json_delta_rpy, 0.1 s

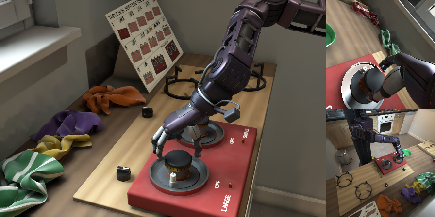R 578 42 117, 0 0 -100, 100 6 0, 68, tips 13 -1 105, 20 80 105, 5 80 105, -8 34 54, -18 32 49. Base. Camera 612 681 586, 0 -87 -49, -100 0 0

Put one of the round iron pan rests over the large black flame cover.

{"arm": {"position": {"x": -0.2, "y": 0.3, "z": 3.8}}}
